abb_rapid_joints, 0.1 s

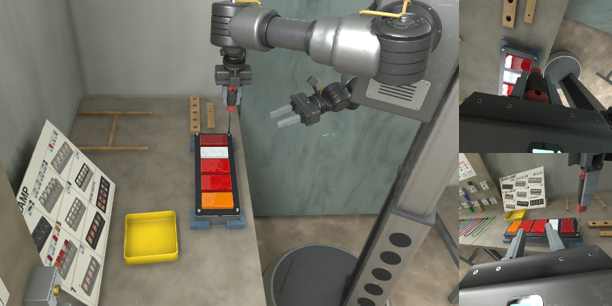R joints 28 30 -119 115 65 -18 18, 334 -15 200, 69 69 -21, 71 -71 0, 41. L joints 80 -10 -107 67 -72 -3 108, 502 -42 199, 0 0 -100, -86 -51 0, 32. Torso joints 943. Base. Camera 94 1015 967, 27 -70 -66, -91 -40 6
T_ROB_R: MoveAbsJ [28.4,29.5,-119.1,114.9,64.7,-17.6,17.7], vmax, fine, tool0;
T_ROB_R: g_MoveTo 40.6;
T_ROB_L: MoveAbsJ [80.3,-9.6,-107.1,67.0,-72.3,-2.9,108.2], vmax, fine, tool0;
T_ROB_L: g_MoveTo 31.6;
Set_torso [942.8];
Set_base [0.0,0.0,0.0];

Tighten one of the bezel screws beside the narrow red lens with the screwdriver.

T_ROB_R: MoveAbsJ [28.4,29.5,-119.1,114.9,64.6,-17.6,17.9], vmax, fine, tool0;
T_ROB_L: MoveAbsJ [79.7,-9.8,-107.5,66.1,-71.9,-3.0,107.6], vmax, fine, tool0;
T_ROB_L: g_MoveTo 0.0;
